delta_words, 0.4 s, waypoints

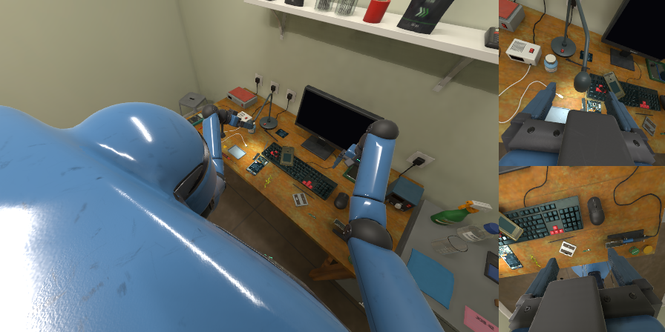R 405 576 380, 0 100 0, 70 0 -71, 94. L -34 599 718, 61 64 47, 70 -15 -70, 94. Camera 851, 0 81 58, 100 0 0

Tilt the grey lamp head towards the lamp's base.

R right 0 L right 50 down 51 away 34 tipnear 2 tipright 2 close 33
